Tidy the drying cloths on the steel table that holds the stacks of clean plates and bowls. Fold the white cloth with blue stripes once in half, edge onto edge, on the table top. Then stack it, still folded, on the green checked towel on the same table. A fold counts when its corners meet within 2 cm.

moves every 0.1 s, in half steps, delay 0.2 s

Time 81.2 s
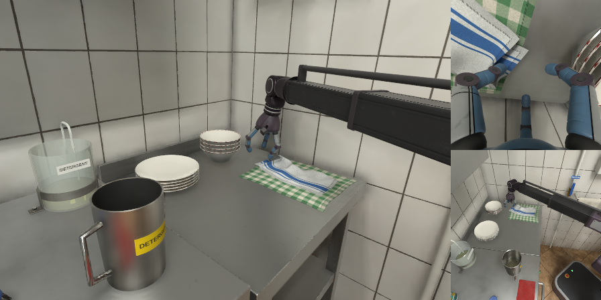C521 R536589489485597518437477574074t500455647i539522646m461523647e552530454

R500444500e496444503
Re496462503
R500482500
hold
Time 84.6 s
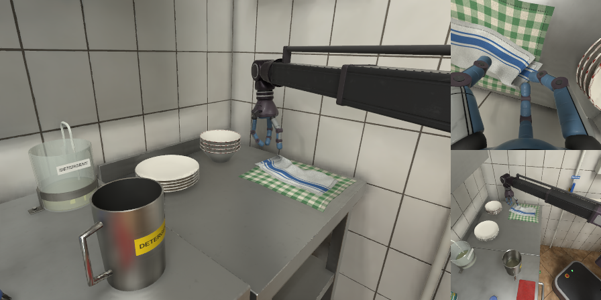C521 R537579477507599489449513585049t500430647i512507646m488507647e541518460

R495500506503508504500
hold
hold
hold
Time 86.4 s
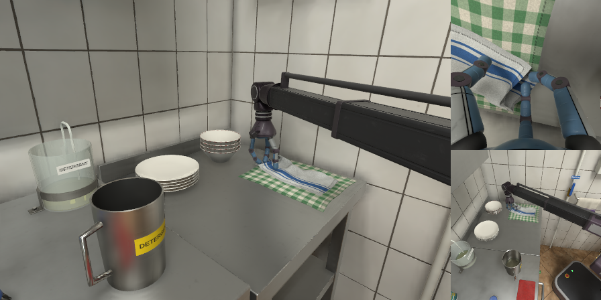C521 R537597478505599490452511587049t500430647i512507646m488507647e542536461

Rt500515502
hold
Rt500515501
Rt500514500
Rt500513499
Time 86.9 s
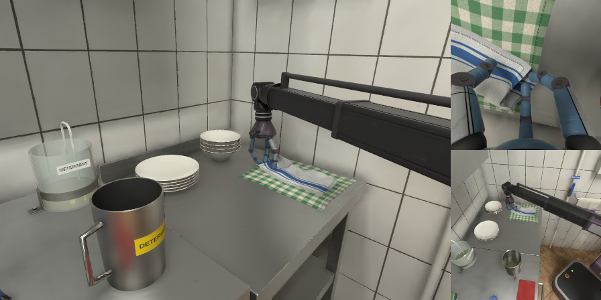C521 R536597478505599490452511587042t500442648i512507646m488507647e542536461

Rt500510499
Rt500506499
Rt500503499
hold
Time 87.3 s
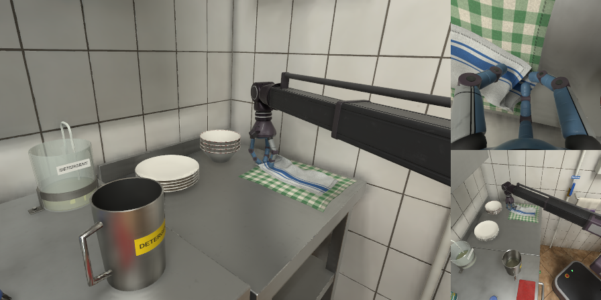C521 R536597478505599490452511587031t500458648i512507646m488507647e542536461

hold
R500502500
R500506500
R500508500
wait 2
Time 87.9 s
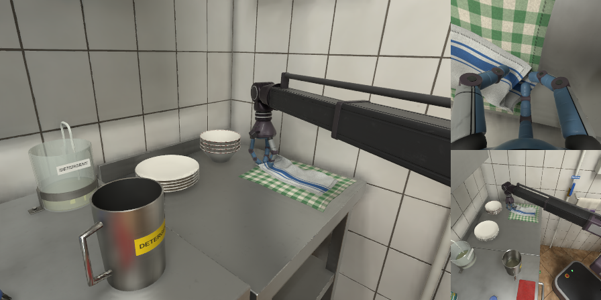C521 R536597478505599490452511587029t500460647i512507646m488507647e542537461

hold
R501500498
R504500493
R507500486
R512500481
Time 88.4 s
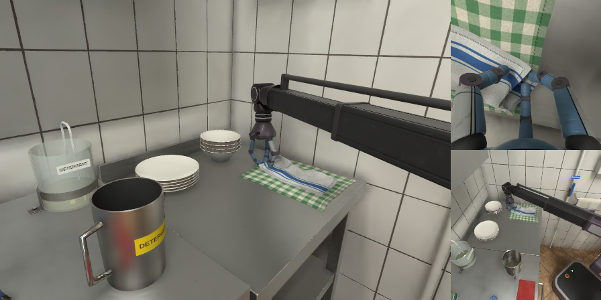C521 R536598478505599490452511587029t500460647i512507646m488507647e542537461

R512500481
R509500487
hold
hold
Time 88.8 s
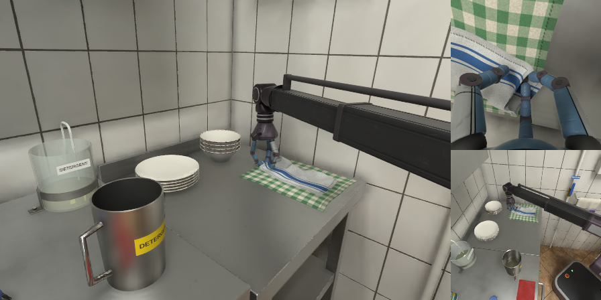C521 R538598476505599490452511587029t500460647i512507646m488507647e543537458

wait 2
Rt500503500i498499500m503499500
Rt500505500i496498500m505497500
Rt500505500i496498500
Rt500505500i496498500m505497500
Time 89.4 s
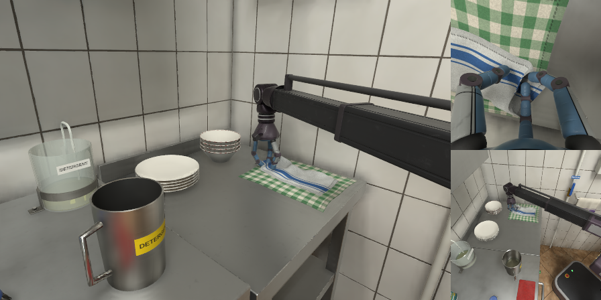C521 R539598475505599490452511587025t500463647i511506647m490506647e544537457

Rt500505500i496498500m505497500
Rt500505500i496497500m505497500
Rt500505500i495497500m506497499
Rt500505500i494497499
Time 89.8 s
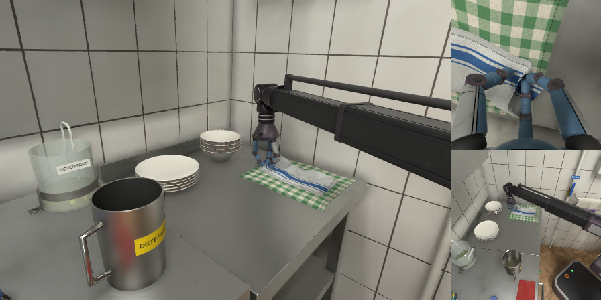C521 R539598475505599490452511587016t500468647i508504647m494503648e544537457

Rt500505500i493497499
Rt500505500
Rt500505500m506499498
Rt500506500
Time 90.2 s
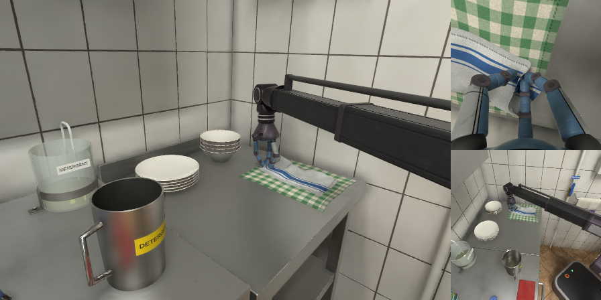C521 R539598475505599490452511587010t500475647i506502649m494501649e544537457

Rt500506500
Rt500506500
Rt500506500
Rt500506500
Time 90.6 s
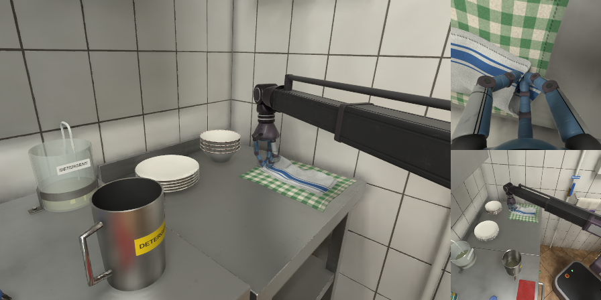C521 R538598475505599490452511587004t500483647i506501649m494501649e544537457

Rt500506500
Rt500507499
Rt500503499i493497497m507497497
Rt500507497i488494493m512494493
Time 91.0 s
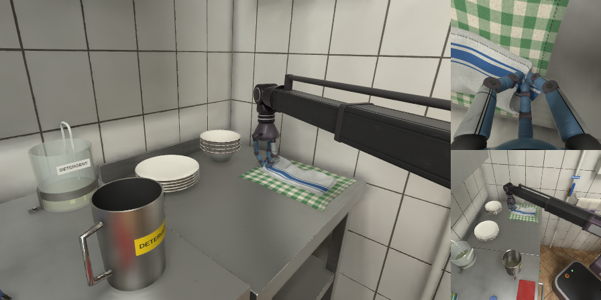C521 R539598475505599490452511587001t500487648i506503650m494503650e544537457

Rt500511495i483490489m518490489
Rt500513493i480489486m521489486
Rt500513493
hold
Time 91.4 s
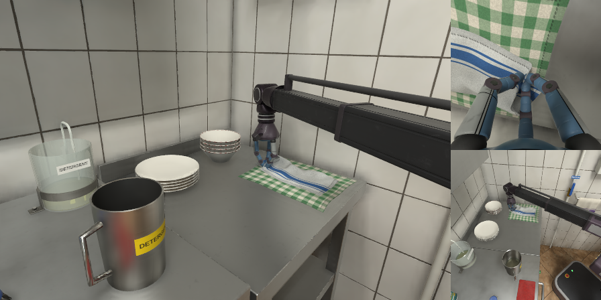C521 R538598475505599490452511587000t500488648i505502649m495503650e544537457

hold
R500496500
R500484500e500484500
R500470500e500470500
R500464500e500464500
R500472500e500472500
hold
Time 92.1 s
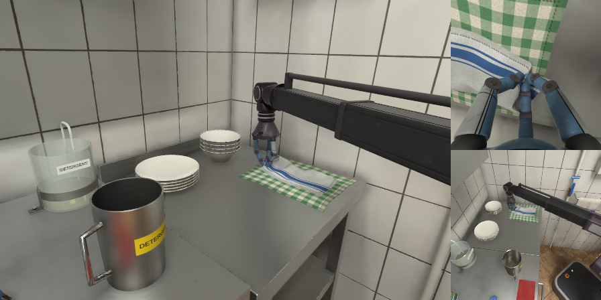C521 R538596475505599490452511587000t500488647i505502649m495503649e544535457

hold
hold
R498500508502498501500
R494500515504494502500
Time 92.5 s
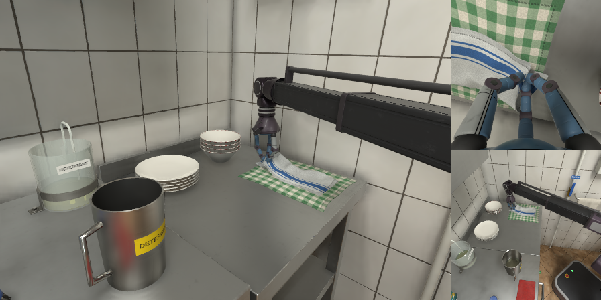C521 R538593475505599490452511587000t500488647i505502649m495503650e544531457

R492500520505492503500
R491500522505492503500
R491500522505492503500
R492502520505492503500
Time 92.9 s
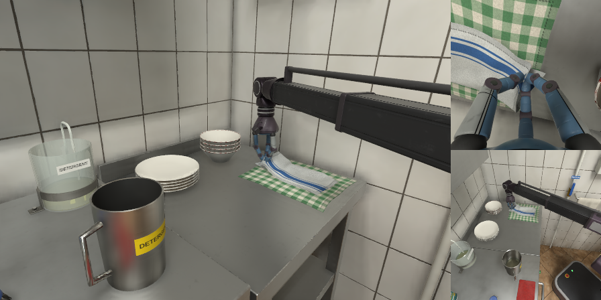C521 R537593478504600493449508585000t500488647i505502649m495503650e543531459

R494502515
R496500507502496501500
hold
hold
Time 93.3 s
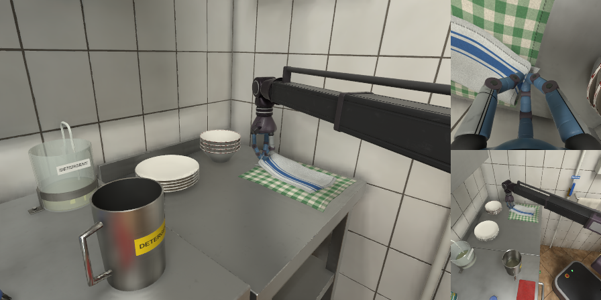C521 R536593481503600495445506584000t500488647i505502649m495503649e542531460

R500500500
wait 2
R500504500
R500514500e498514499
R500522500e498522499
R500522500e498522499
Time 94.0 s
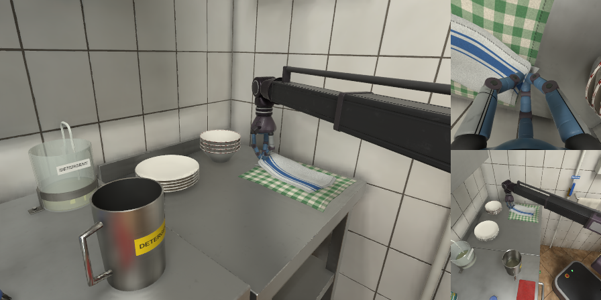C521 R536593481503600495445506583000t500488647i505502649m495503649e542531460

hold
hold
hold
hold
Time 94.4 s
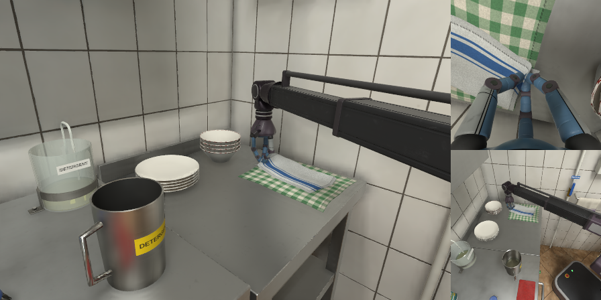C521 R536596481503600495445506583000t500488647i505502649m495503649e542535460

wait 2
Rt500496499i503503500m497502500
hold
Rt500496499
Rt500495500i503503500m497502500
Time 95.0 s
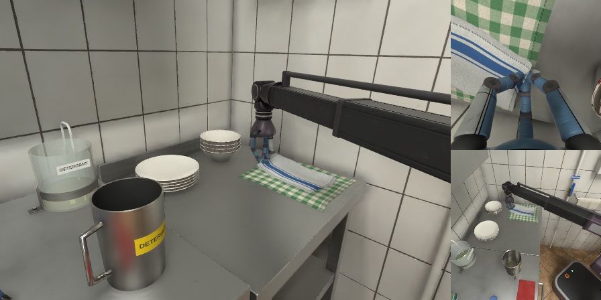C521 R536596481503600495445506583003t500487647i506503649m493503649e542535460

Ri503502500m497502500
Ri503502500m497502500
Ri503502500m497502500
Ri503502500m497502500
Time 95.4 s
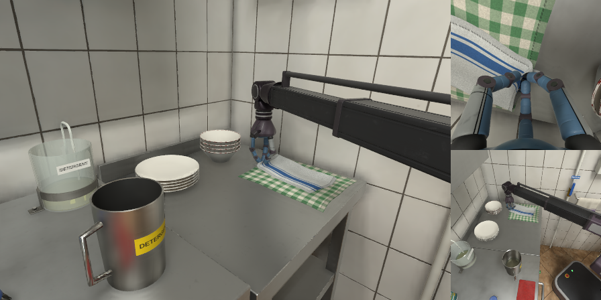C521 R536596481503600495445506583012t500481646i510506649m490506649e542535460

Ri503502500m497502500
Ri503502500m497502500
Ri503502500m497502500
Ri503502500m497502500
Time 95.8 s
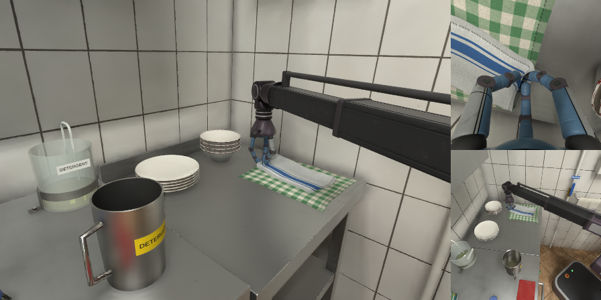C521 R536596481503600495445506583018t500481646i513508649m486508649e542535460

Ri503502500m497502500
Ri503502499m497502499
Ri503501499m497502499
Ri503501499m497502499
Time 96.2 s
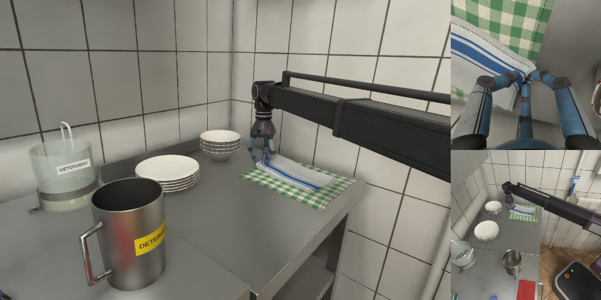C521 R536596481503600495445506583022t500481646i516510649m483510649e542535460

Ri503501499m497502499
Ri503502499m497502499
Ri503502499m497502499
Ri503502499m497501499
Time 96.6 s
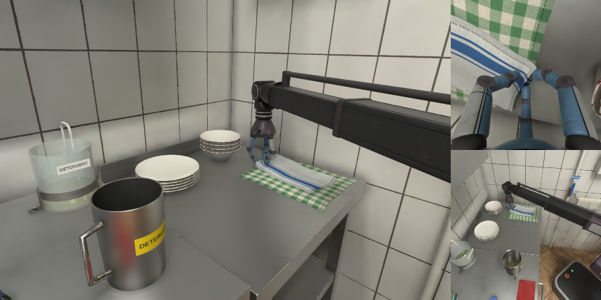C521 R536596481503600495445506583027t500481646i519511647m480512648e542535460

Ri504502500m497501499
Ri504503500m496502499
Ri505503500m496502500
Ri505503500m495503500
